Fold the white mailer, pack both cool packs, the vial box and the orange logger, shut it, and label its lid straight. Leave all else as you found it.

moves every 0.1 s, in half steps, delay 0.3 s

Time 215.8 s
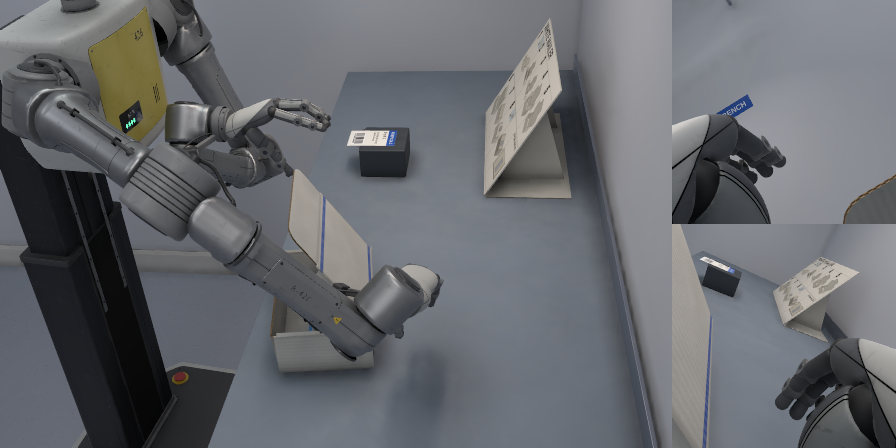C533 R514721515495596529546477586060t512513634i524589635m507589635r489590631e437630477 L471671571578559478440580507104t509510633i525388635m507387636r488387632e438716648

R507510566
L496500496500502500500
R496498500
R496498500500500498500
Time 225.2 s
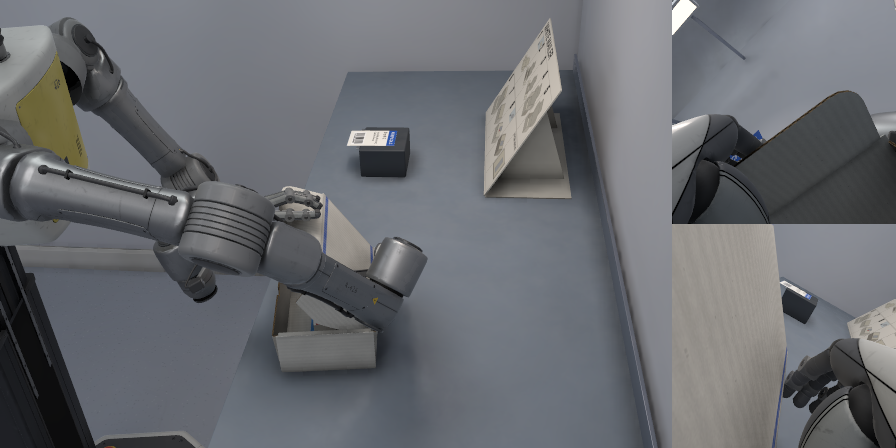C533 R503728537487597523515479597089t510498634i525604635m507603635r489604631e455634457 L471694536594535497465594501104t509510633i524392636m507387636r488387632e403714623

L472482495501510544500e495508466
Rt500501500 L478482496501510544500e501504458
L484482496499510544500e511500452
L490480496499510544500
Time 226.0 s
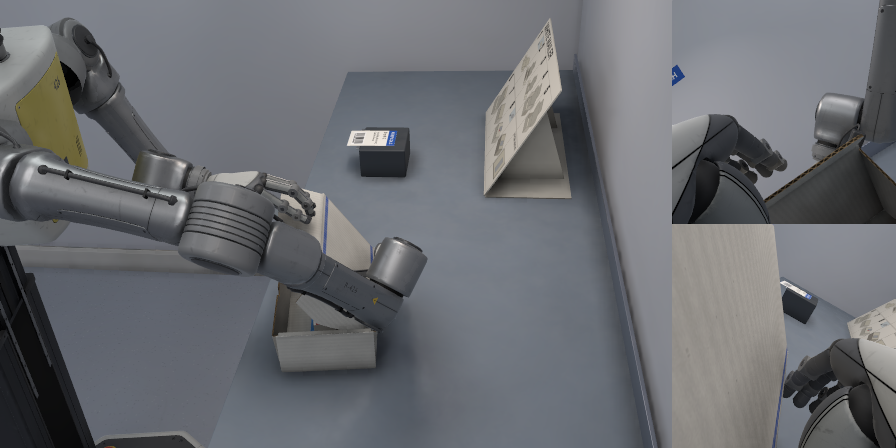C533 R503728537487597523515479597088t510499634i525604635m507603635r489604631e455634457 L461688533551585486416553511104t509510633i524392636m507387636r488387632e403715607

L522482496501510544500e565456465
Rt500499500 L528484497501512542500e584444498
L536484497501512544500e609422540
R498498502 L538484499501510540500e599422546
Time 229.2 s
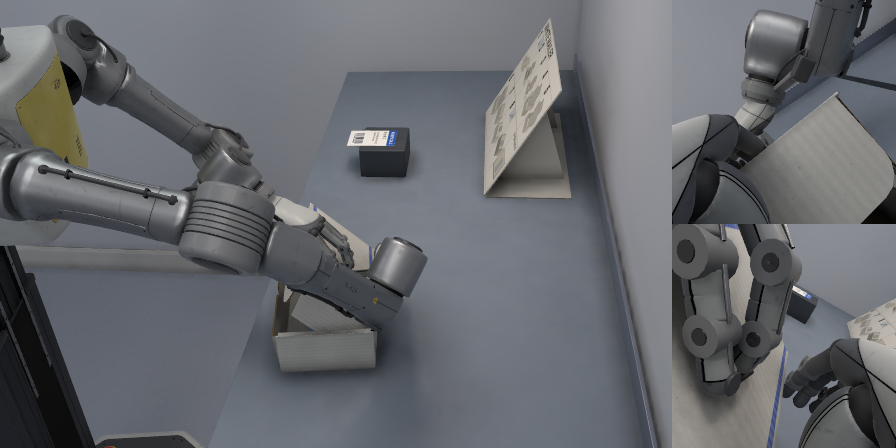C533 R503728537487597523515479597088t510499634i525604635m507603635r489604631e455634457 L473710531518597483406522527104t509509633i525386634m507387635r488387632e423700627

L506530500500500488500i500504502m499501500
L502540502498500478500t500497501
L496542502499500468500
L490540502501500464500i500504501m501500500
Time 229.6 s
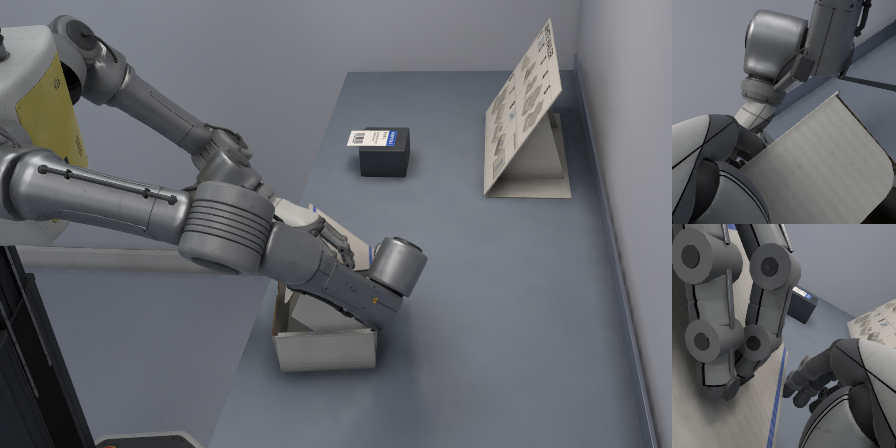C533 R503728537487597523515479597089t510498634i525604635m507603635r489604631e455634457 L474712531521596483407525527104t509509633i525387634m507387635r488387632e421701628

L490538502501500466500t500498500i500504501e464520515
L494526500500502480500e480510512
Rt500501500 L498512500500502492500t500499500e492502506
Lt500500501
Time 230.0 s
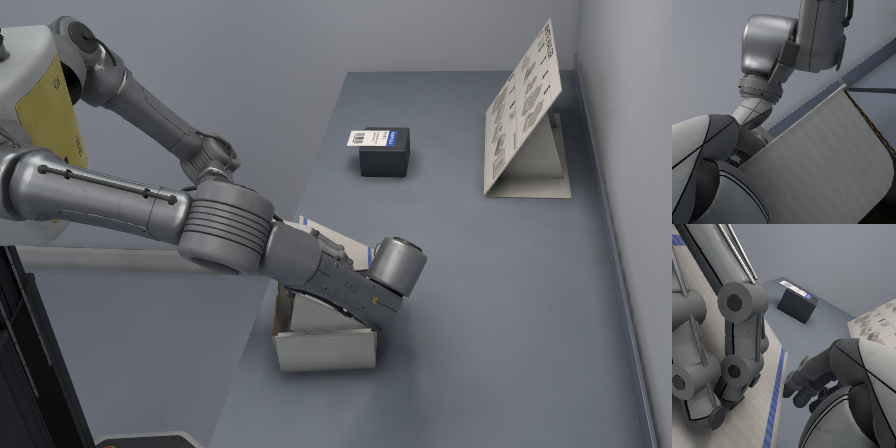C533 R503728537487597523515479597089t510498634i525604635m507603635r489604631e455634457 L474719531539590483414542527104t509509633i525387635m506388635r488387632e413706630

Li500506501
Lt500499500i500507502
Li500508502
L500500502500500504500i500511503
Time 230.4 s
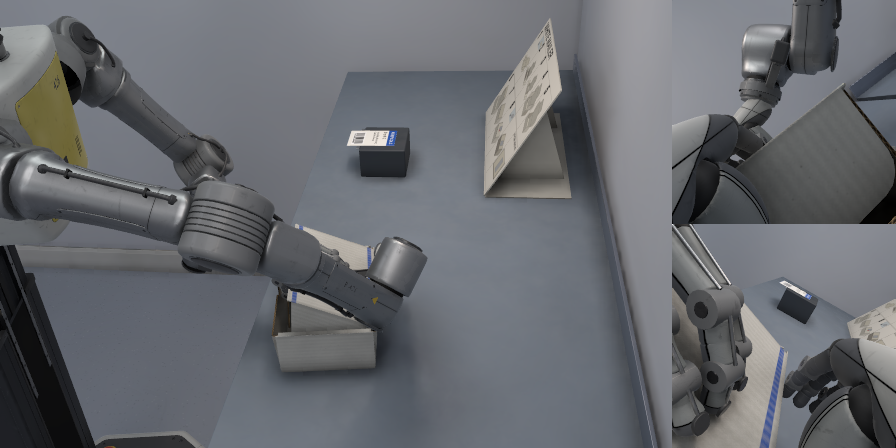C533 R503728537487597523515479597089t510499634i525604635m507603635r489604631e455634457 L474722531548586482418551527104t509510633i525387634m507387635r488387632e410707631

L500500502502500514500i500512503
L502500502501500526500i500514504
L504498502501500534500t500497501i499515504m499501501
Rt500499500 L508498502503500536500t501495502e538478491
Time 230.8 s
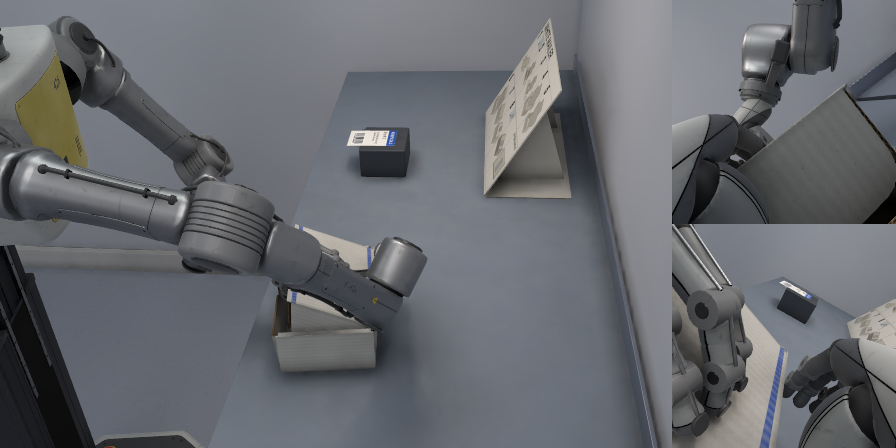C533 R503728537487597523515479597088t510499634i525604635m507603635r489604631e455634457 L474722531547586482418550527104t509511633i525387634m507387635r488387632e410707631

L508496500503502536500t501494502
L506490502503500536500t501493502
L502490502503500538500t501492502m500500499
L496490502505500538500t501492502i499509502
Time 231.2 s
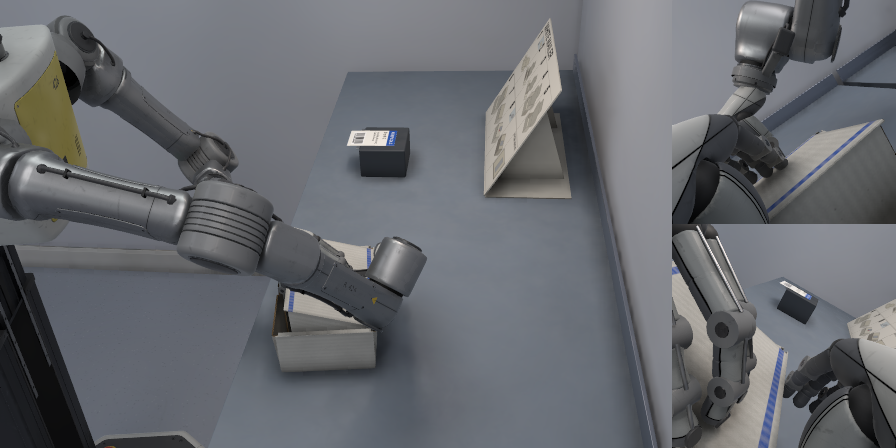C533 R503728537487597523515479597089t510499634i525604635m507603635r489604631e455634457 L473721531529594482410533527104t508512632i526393636m506388636r488387632e415705630

L488490502505502536500t501492502m501501500
L478494502505502536500t501492502
L476504499503502536500t501492502m501505501
L480512500501500532500t500501500i499505501m500506501e514490488
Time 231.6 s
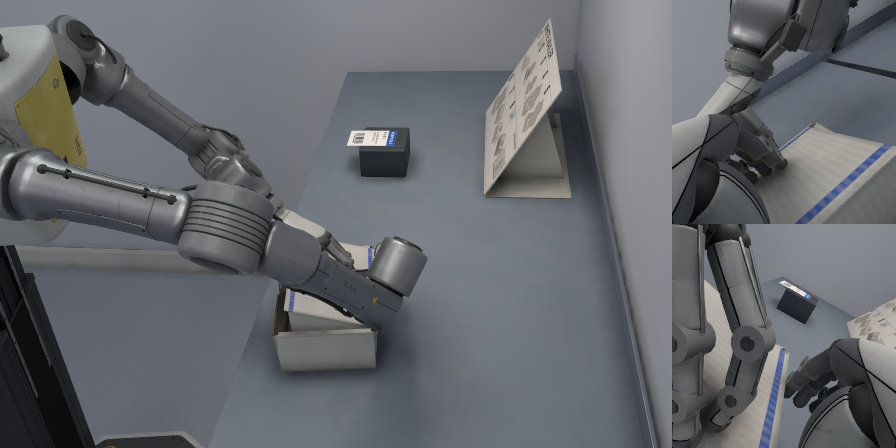C533 R503728537487597523515479597089t510498634i525604635m507603635r489604631e455634457 L473718531504598482404509527104t509510633i525391636m506384634r488387632e422700627

L488512502502500522500t499505499i500494498m500507501
Lt499506499i501488498m499508502
Li501489497m499510502
Lm499511503
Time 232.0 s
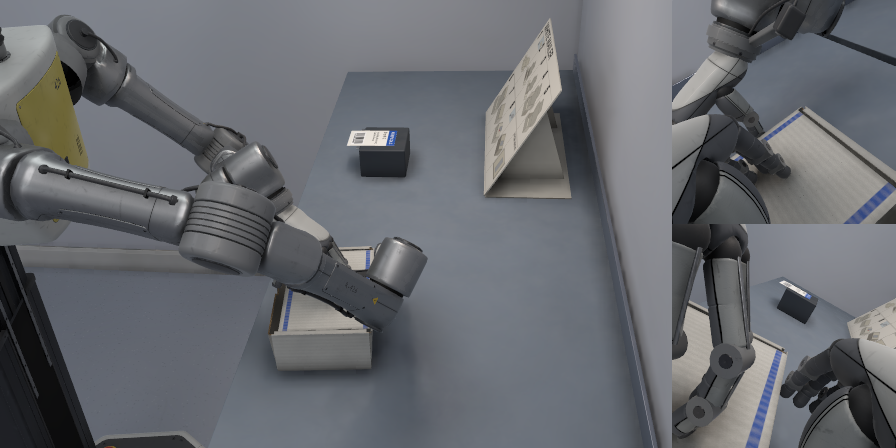C533 R503728537487597523515479597089t510498634i525604635m507603635r489604631e455634457 L469718531485597483404490527096t510504634i524401638m507383634r488386631e424699625

Lt500501500i500497500m498512503r500504501
Lm498512503
R500498500t500502500i500498500m500498500r500499500 L494506502t501497501i500505501m498510502r500504501
R510494500t501506500i500495500m500494500r500495500 L494482502t501493501i500509501m499511502r500506500
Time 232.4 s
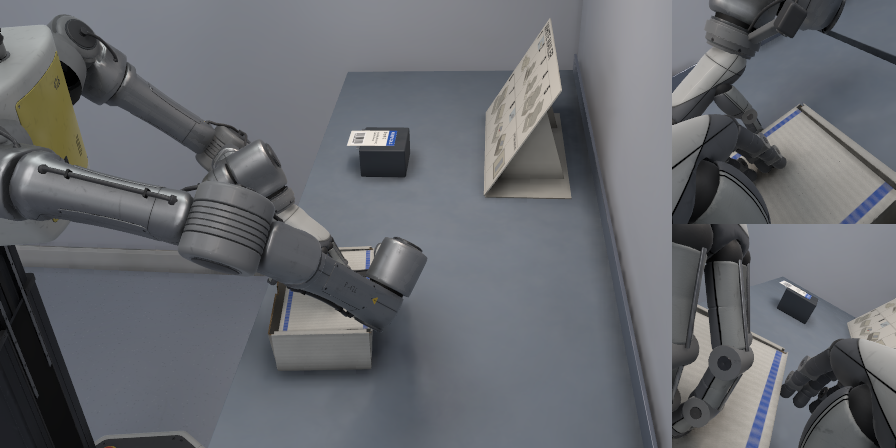C533 R503728537487597523515479597089t510498634i525604635m507603635r489604631e455634457 L469718531483597483405488528104t509509633i525389635m508383634r489385631e425698625

R520486494t501509500i500492500m500491500r500492500 L496460510502500504500t502490500i500510500m499513501r500509500
R523462470496502498500t502510500i500490500m500490500r500490500 L503462550500498494500t502490500i500510500m500509500r500510500
R513440440494504496500t502510500i500490500m500490500r500489500 L506486596500496484500t502491500i500510500m500509500r500510500
R478430424492506492500t502510500i500489500m500489500r500489500 L503502620499496476500t502491500i500510500m500510500r500510500
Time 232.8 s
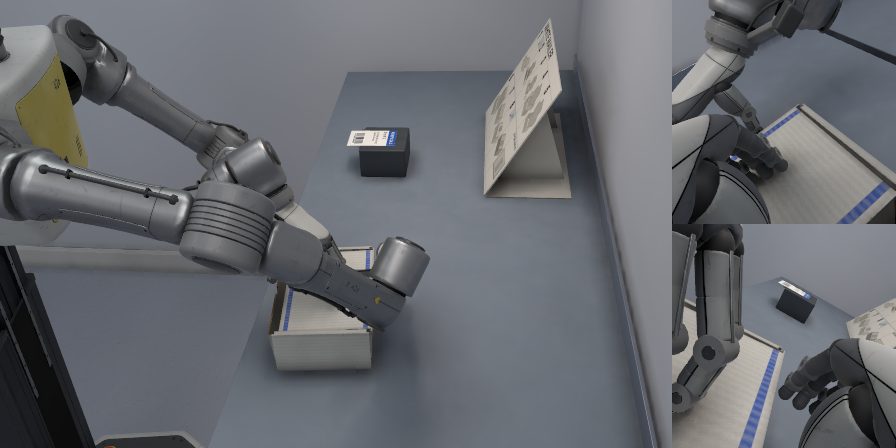C533 R505727537487597523515479597081t511502634i525600635m507599635r489601631e455634457 L468715531482597483405487528095t510505634i525395636m506392636r489391631e425698625

R438436417490506492500t502511500i500489500m500489500r500489500 L503506624499496474500t502490500i500510500m500511500r500510500
R418440412488506492500t502510500i500489500m500489500r500490500 L503508622499496474500t502490500i500510500m500511500r500510500e425492616
R416444410488506494500t501509500i500490500m500490500r500490500 L505508622501496474500t502490500i500510500m500510500r500510500
R420452406486506494500t501508500i500490500m500490500r500490500 L507510622501496474500t501491500i500505500r500510500
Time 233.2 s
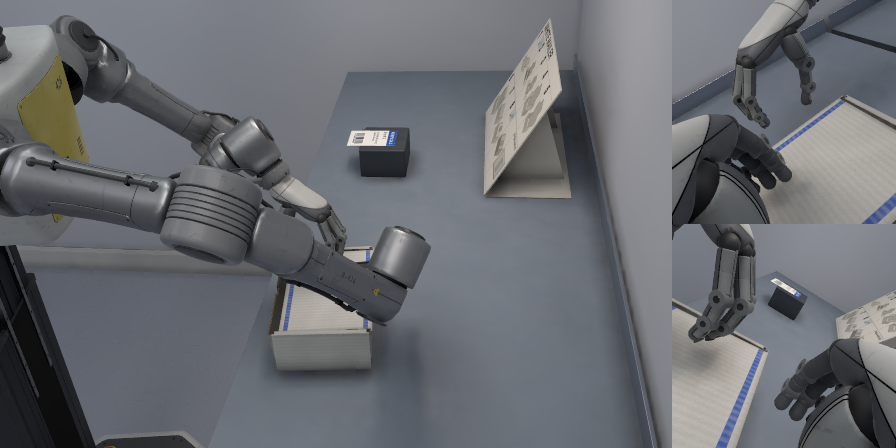C533 R503714522493598518518484597051t513517634i525584635m507584635r489585631e449619443 L470713554497598482403502525066t512490634i525410636m506407635r489406631e416698645

R430462408486506492500t501508501i500490500m500489500r500489500 L507510622499494474500t500498500i500504500m500505500r500505500
R455476441490504494500t501509501i500494500m500495500r500493500 L507510624499494474500t500498500m500505500r500504500
Rt501509500i500494500m500495500r500495500 L507510622499496474500i500502500m500501500
R498500498t500503499i500496499m500498500r500496500 L509514624501496474500t500491499i500505499m500502499e393468566
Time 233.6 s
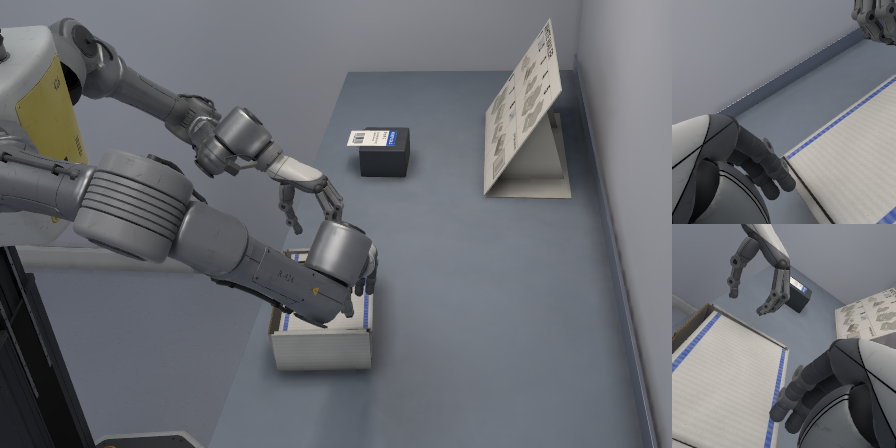C533 R487704502501600509522491597027t515528634i525571636m507570635r489572632e433603425 L473715579516597482404519522046t514480634i525419636m506417636r489418631e396695667

Rt501511497i499491498m500494499 L509514626501494474500t500499500i500500499m500501500e393470552
R498500500t500502500i500499500m500499500 L507512624499494472500t500501500i500498500e393478536
Rt500505499i500498500m500499500 L503512620499494472500t500503500
Rt499496501i500503501m500501500 L503512620499494472500t500501500
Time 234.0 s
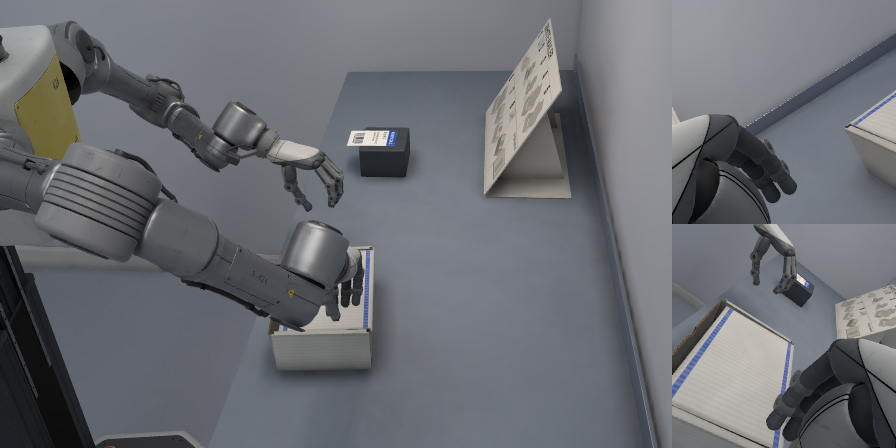C533 R485703499502600507522493597014t516535634i525565635m507566635r489566632e431601424 L475717601531593482408534519039t514476634i525423635m506420635r489420631e379690679

Rt500498501 L505512622501496472500
Rm500501500 L507514622501496474500
L509516622501494474500
L507514622499492472500
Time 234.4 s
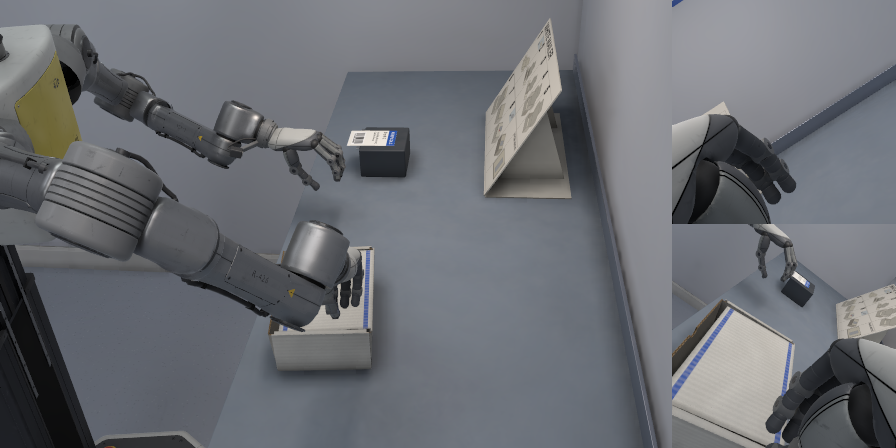C533 R485703499502600507522493597011t516537634i525564635m507564635r489565631e431601424 L478719630551584482417554516042t514478634i525420635m506420635r489420631e354688683

L505514622499494472500
L505514622499494472500
L507514622499494472500
L509514622499492472500
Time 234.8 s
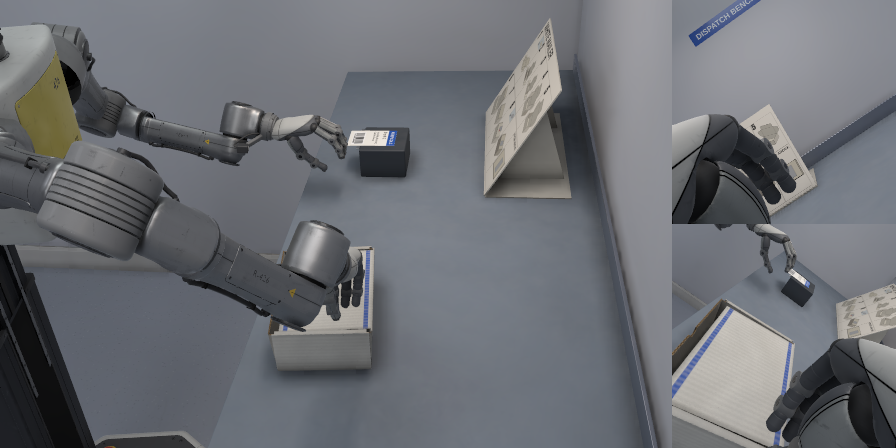C533 R485703499502600507522493597011t516537634i525564635m507565635r489565631e431601424 L480721652565574483426567513042t514478634i525420635m506420635r489420631e345693677

L508514612501492474500
L502508570500494484500
L499502524500498494500
hold
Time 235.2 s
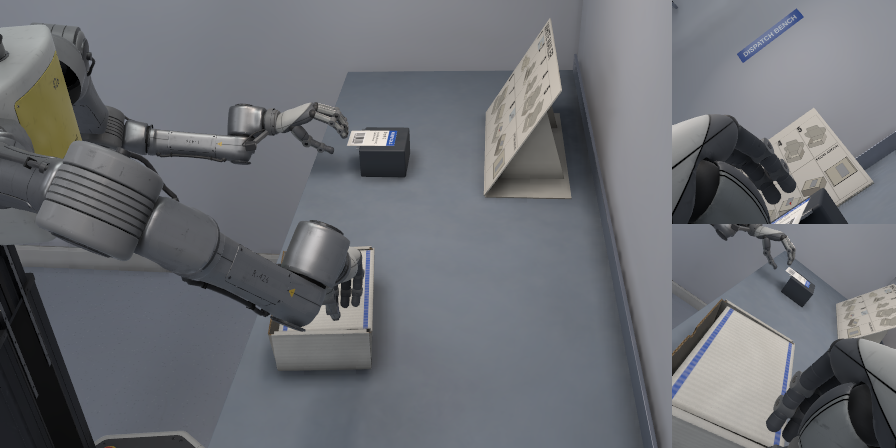C533 R485703499502600507522493597011t516537634i525564635m507565635r489565631e431601424 L483723681580558486443581509042t514478634i525420635m506420635r489420631e348703668

hold
hold
hold
hold
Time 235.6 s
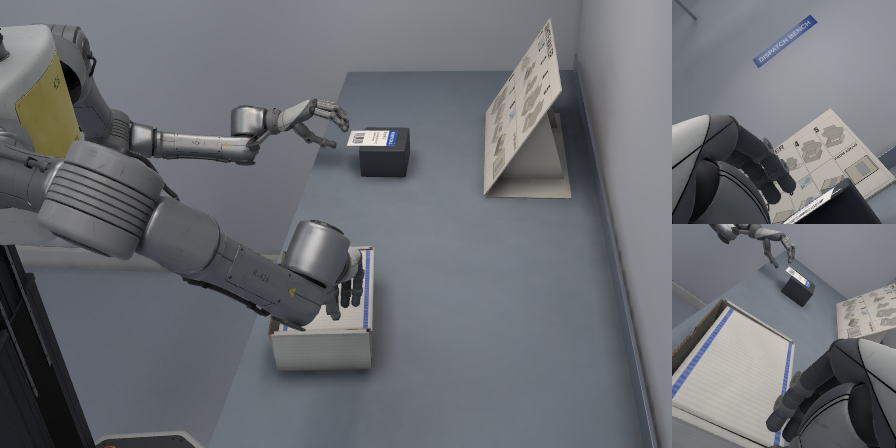C533 R485703499502600507522493597011t516537634i525564635m507565635r489565631e431601424 L483724684582556486445583509042t514478634i525420635m506420635r489420631e349703668

L500498498
hold
hold
hold
L520502494t500497500i500503500m500504500r500504500
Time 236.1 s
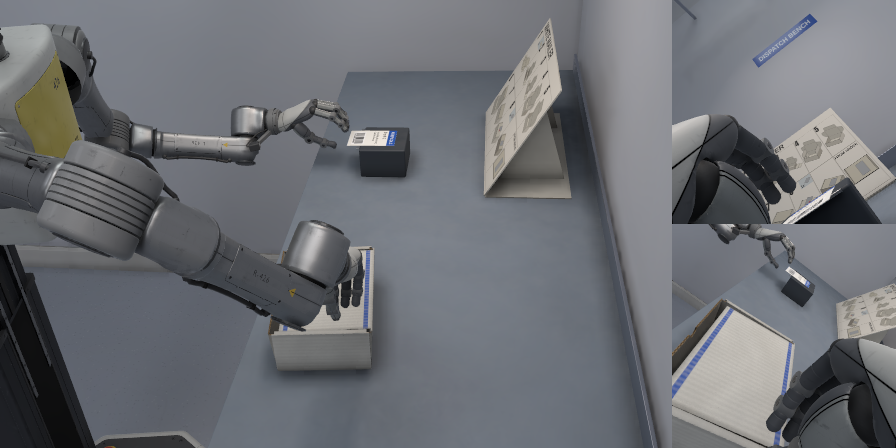C533 R485703499502600507522493597011t516537634i525564635m507565635r489565631e431601424 L483724684582556486445583509042t514478634i525420635m506420635r489420631e349703667

L540506493t501496500i500505500m500505500r500505500
L542506491i500505500m500505500r500505500
L530504493t501497500i500505500m500505500r500505500
L514500496t500497500i500505500m500505500r500505500
Lt500497500i500505500m500505500r500505500
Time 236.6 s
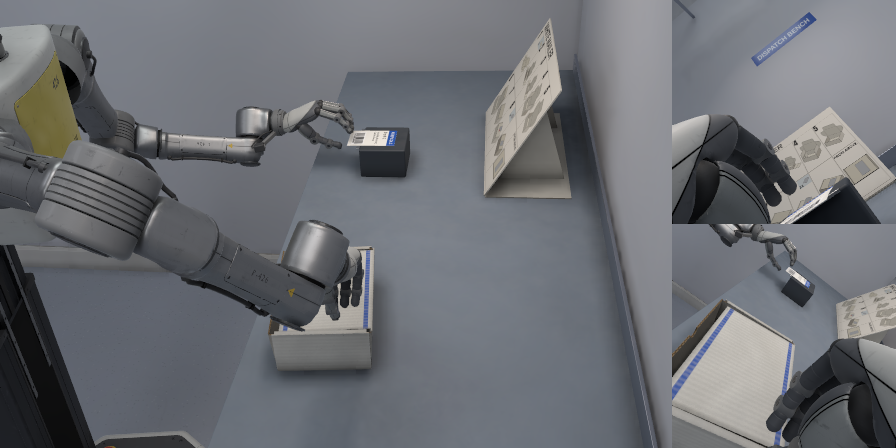C533 R485703499502600507522493597011t516537634i525564635m507565635r489565631e431601424 L489725683582556486445583509035t514476634i525424635m506424636r489424631e356704667

Lt500497501i500505500m500505500r500505500
Lt501497500i500505500m500505500r500505500
Lt501496500i500505500m500506500r500505500
L500496498t501495500i500505500m500506500r500505500
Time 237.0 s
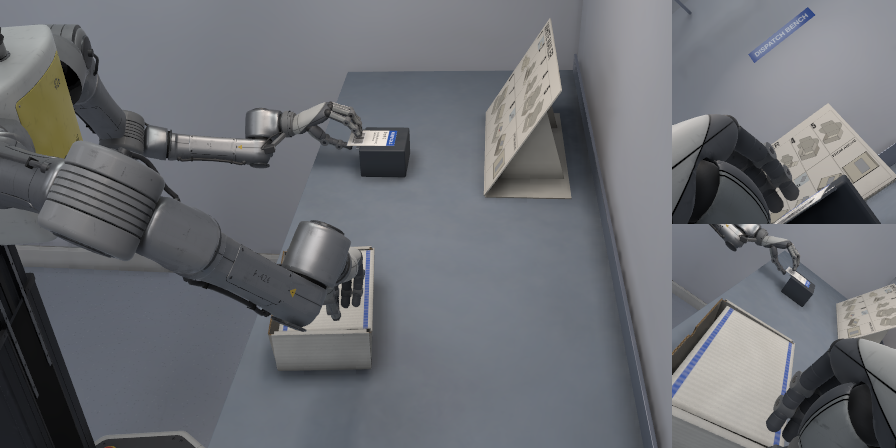C533 R485703499502600507522493597011t516537634i525564635m507565635r489565631e431601424 L492725683582556486445583509026t515472634i525430635m506431636r489430631e357705667

L504490498i500505500m500506500r500505500
L508480498t501496500i500505500m500506500r500505500
L514470496t501495500i500505500m500506500r500506500
L520460494t501495500i500506500r500506500
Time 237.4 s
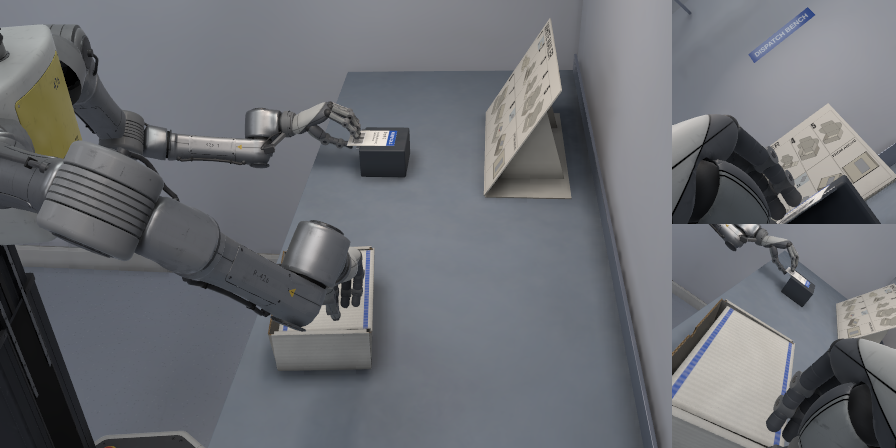C533 R485703499502600507522493597011t516537634i525564635m507565635r489565631e431601424 L492725683582556486445583509016t515468634i525436635m506437636r489436632e358705667

L528450495t501495500i500505500
L532442493t501495500
L536434493t501493498i499505498m500503498r500503500
L542430491t501489497i498507497m500504498r500504500
